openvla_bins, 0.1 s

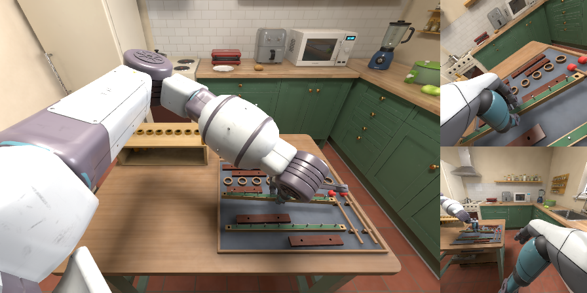R 585 325 -63, -47 47 75, 33 -69 64, 119, tips 21 -13 152, 30 130 154, 6 130 155. L 195 166 599, 0 79 61, -3 61 -79, 11, tips 21 -42 153, 34 -73 154, 8 -74 154. Base. Head 40 38. Camera 1369, 0 -79 -61

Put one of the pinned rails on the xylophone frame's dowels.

128 128 128 128 128 128 255 128 128 128 128 128 128 128 128 128 117 113 127 128 128 128 0 128 128 128 128 128 128 128 128 128 128 128 128 128 128
